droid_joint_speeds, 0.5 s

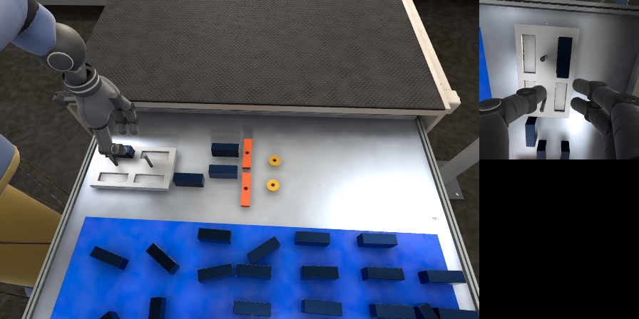R joints 118 -2 -97 117 -70 20 113, 474 226 108, 1 1 -100, -15 99 0, 36, tips 0 -30 176, 15 29 178, -15 29 178. Torso joints 625. Base. Camera 848 -98 670, -12 49 -86, 98 20 -3

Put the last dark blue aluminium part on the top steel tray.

[0.01, -0.02, 0.03, 0.07, 0.01, -0.01, 0.10, 0.76, 0.000, 0.000, 0.000, 0.000, 0.000, 0.000, 0.000, 0.000, 0.000, 0.000, 0.000, 0.000, 0.000]
